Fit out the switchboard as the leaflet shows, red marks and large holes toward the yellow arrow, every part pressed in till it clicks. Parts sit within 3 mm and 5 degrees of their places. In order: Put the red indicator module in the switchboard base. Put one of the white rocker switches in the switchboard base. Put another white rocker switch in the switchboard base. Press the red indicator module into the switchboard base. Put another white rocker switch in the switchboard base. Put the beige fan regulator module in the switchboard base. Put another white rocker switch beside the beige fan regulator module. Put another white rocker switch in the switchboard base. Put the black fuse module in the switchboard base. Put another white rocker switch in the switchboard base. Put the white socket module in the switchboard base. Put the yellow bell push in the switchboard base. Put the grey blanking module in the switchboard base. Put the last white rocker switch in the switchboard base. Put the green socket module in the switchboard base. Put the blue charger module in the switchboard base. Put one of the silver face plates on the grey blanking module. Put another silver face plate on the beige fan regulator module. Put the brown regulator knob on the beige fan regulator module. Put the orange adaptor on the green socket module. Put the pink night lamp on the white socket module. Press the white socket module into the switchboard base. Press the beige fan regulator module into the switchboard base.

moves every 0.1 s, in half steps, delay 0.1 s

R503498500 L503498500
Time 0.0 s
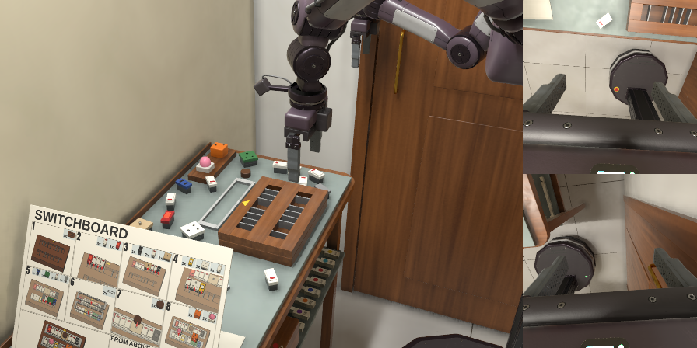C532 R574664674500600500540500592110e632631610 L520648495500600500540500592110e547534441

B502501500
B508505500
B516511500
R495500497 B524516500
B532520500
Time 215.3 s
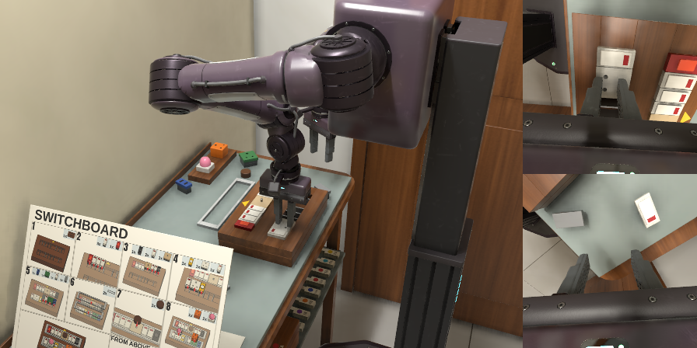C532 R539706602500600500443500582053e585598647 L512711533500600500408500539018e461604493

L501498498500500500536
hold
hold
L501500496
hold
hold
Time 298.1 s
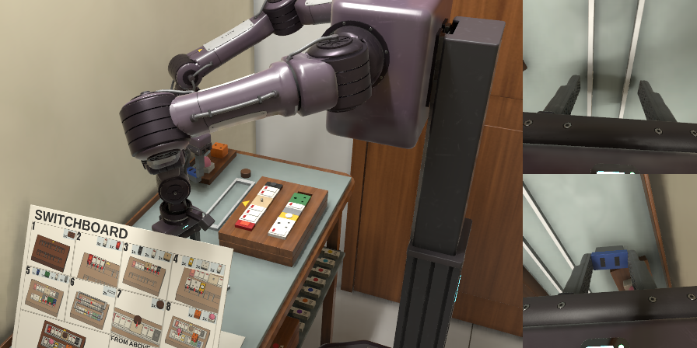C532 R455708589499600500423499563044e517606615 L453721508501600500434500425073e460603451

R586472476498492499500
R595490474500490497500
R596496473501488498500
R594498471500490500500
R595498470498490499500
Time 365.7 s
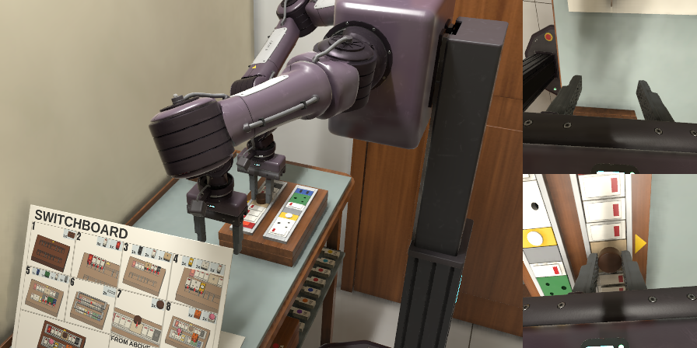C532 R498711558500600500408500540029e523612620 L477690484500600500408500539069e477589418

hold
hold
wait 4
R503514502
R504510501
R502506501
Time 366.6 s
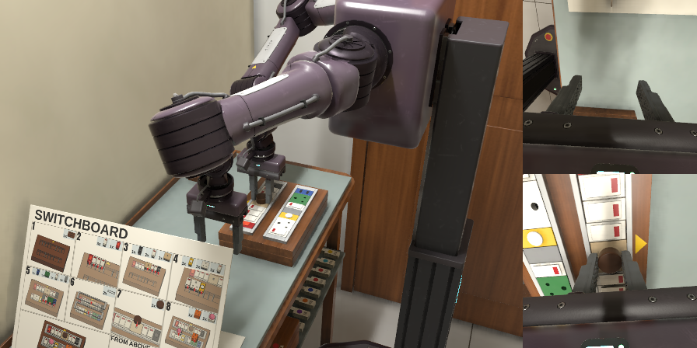C532 R498712558500600500408500540029e523612620 L476690484500600500408500539069e477589418

R502502501
R502500501
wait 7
R502498501
hold
hold
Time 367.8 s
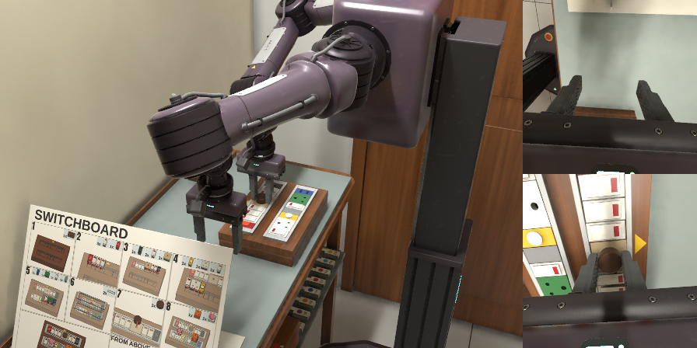C532 R498712558500600500408500540029e523611620 L476690484500600500408500539069e477589418

hold
hold
hold
R503498500
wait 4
R504492501
R504486501
R502482501
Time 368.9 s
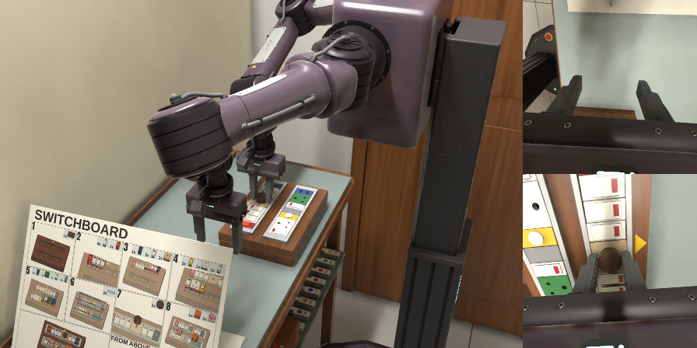C532 R498710558500600500408500540029e523611620 L476690484500600500408500539069e477589418

R503482502
R503482502
R503482502
hold
R503496500
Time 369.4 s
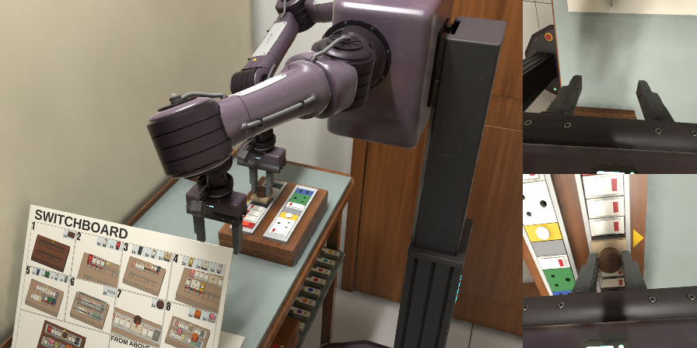C532 R498706558500600500408500540029e523609621 L476690484500600500408500539069e477589418

hold
hold
R503498500499500502500
hold
hold
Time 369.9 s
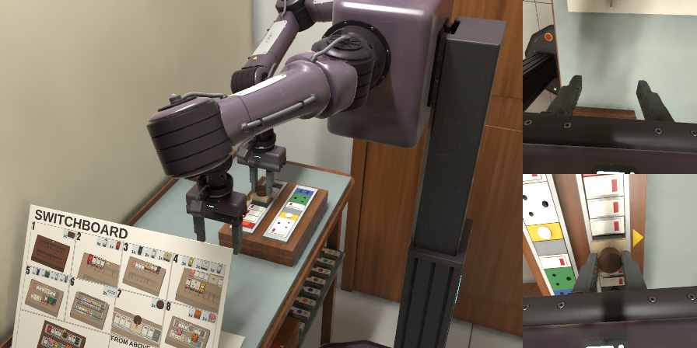C532 R498706558500600500408500540029e523609622 L476690484500600500408500539069e477589418

R502504501
R502510501
R502510501
R502508501
R502508501
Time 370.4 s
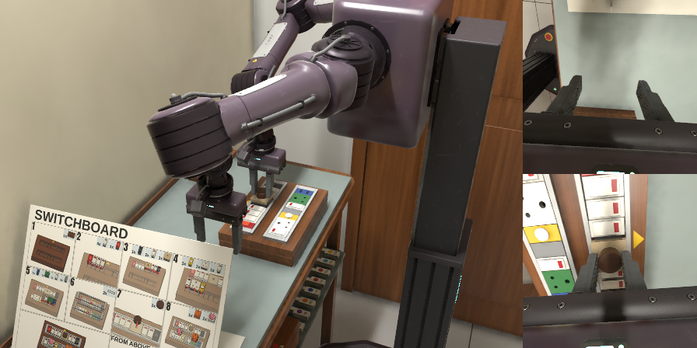C532 R498708558500600500408500540029e523610621 L476690484500600500408500539069e477589418

R504508501
R504508501
R503508500
R502506501
hold
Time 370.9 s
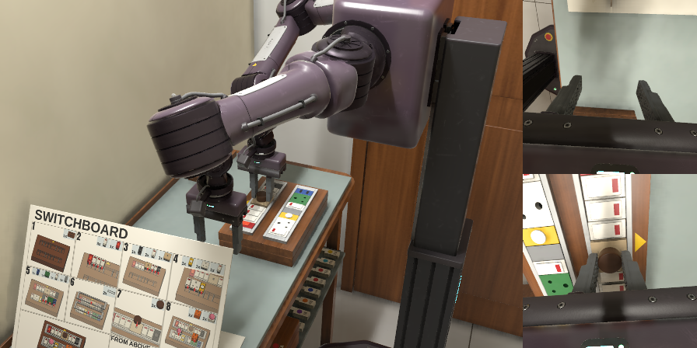C532 R498710558499600500408500540029e523611621 L476690484500600500408500539069e477589418

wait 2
R503500500
R503504500
R502506501
R502506501
R502506501
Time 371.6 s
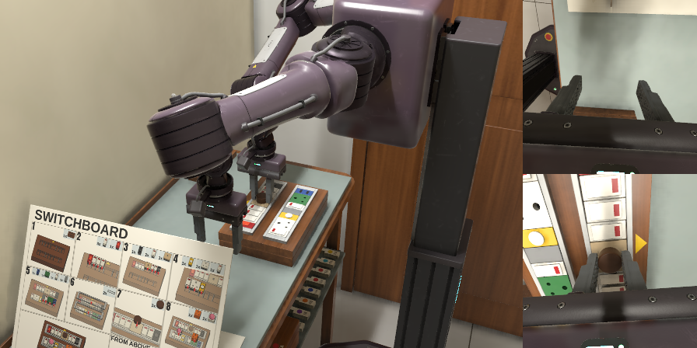C532 R498711558500600500408500540029e524612620 L476690484500600500408500539069e477589418

R502510501
R502512501
R503516502
R503520502
R503522502e498506496
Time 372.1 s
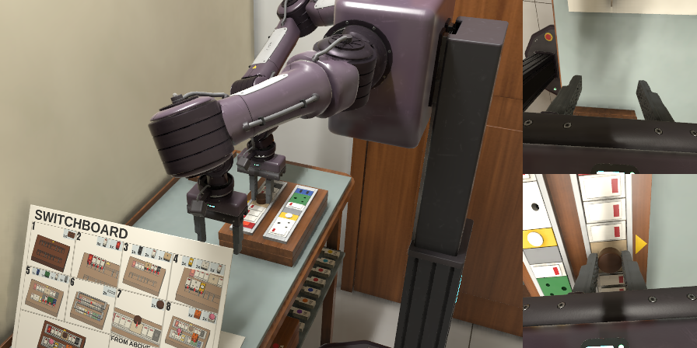C532 R498712558499600500408500540029e523612620 L477690484500600500408500539069e477589418

R503526502
R503528502
R502526504
hold
hold
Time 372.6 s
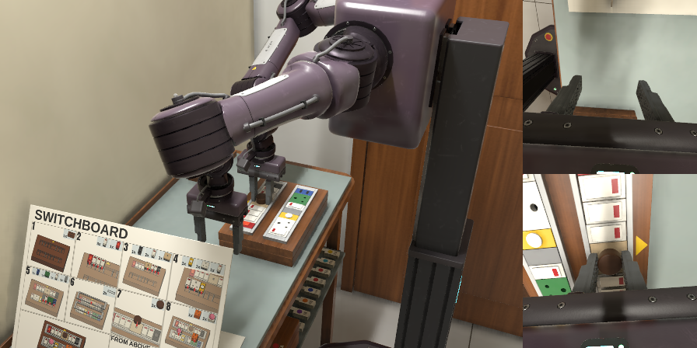C532 R498712558500600500408500540029e523612620 L477690484500600500408500539069e477589418

hold
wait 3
R503520502
R502514501
R502510501
R502506501
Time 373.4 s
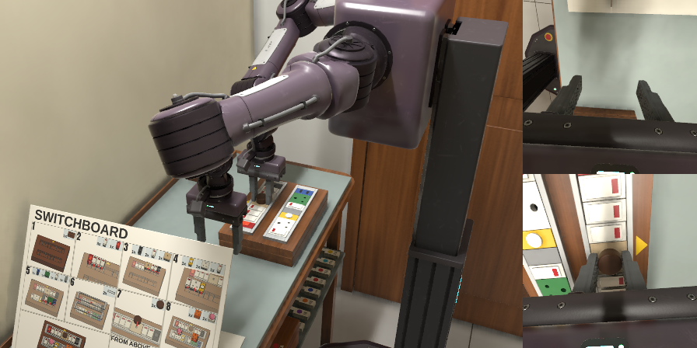C532 R498712558500600500408500540029e523612620 L476690484500600500408500539069e477590418

R502504501
R502502501
hold
hold
hold
hold
R502500501
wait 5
R502498501
hold
hold
hold
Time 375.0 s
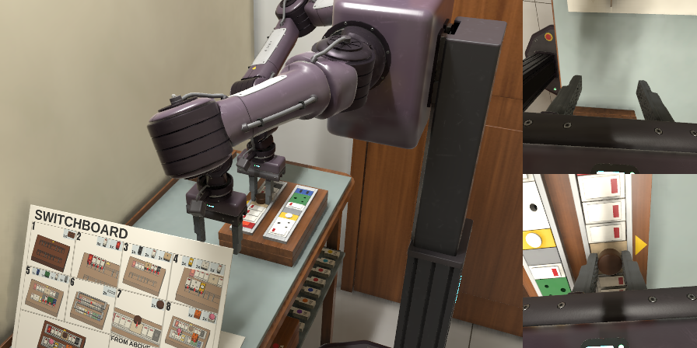C532 R498712558499600500408500540029e523612620 L476690484500600500408500539069e477589418

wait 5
R503492502
R503484502
R503482500
R503482500
R503482500
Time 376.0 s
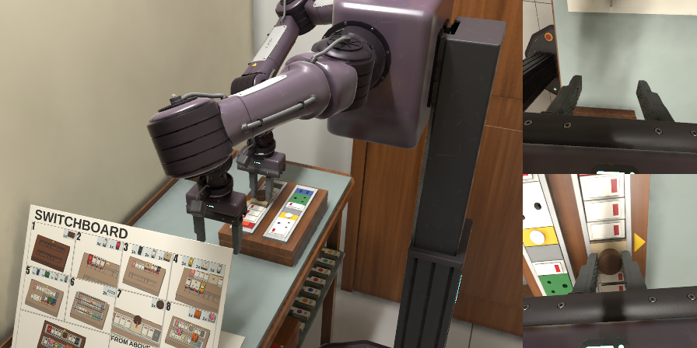C532 R498709558500600500408500540029e523610621 L476690484500600500408500539069e477589418

R503484500
R504490501
hold
R502498501
hold
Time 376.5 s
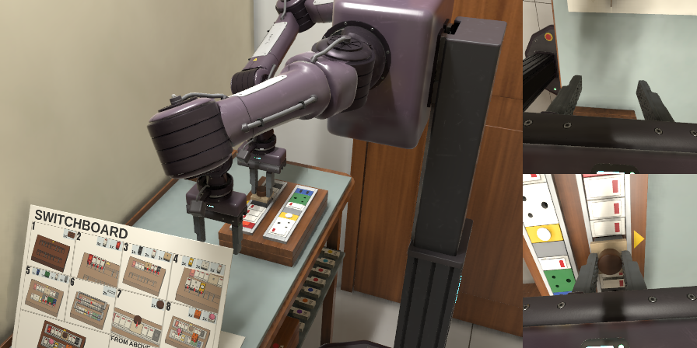C532 R498707558499600500408500540029e523609621 L476690484500600500408500539069e477589418

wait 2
R503502500
R503506500
R502510501
R503510502
R503508502
